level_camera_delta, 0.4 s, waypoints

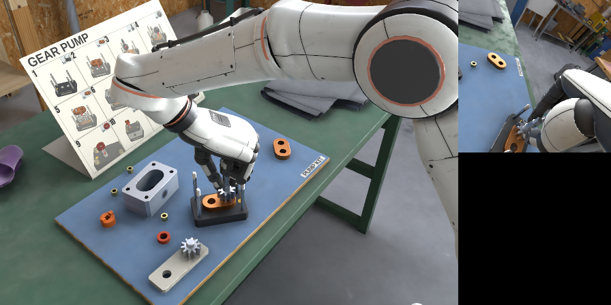R -7 606 636, 1 100 0, 98 -1 22, 0, tips 22 51 177, 23 80 178, 9 64 89, -14 61 79, -31 60 72. Base. Camera 708, 0 64 77, 100 0 0

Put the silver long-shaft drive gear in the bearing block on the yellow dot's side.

R500508500499499501501t501509497i501491497m500500500r499500500l501500500 B500501500
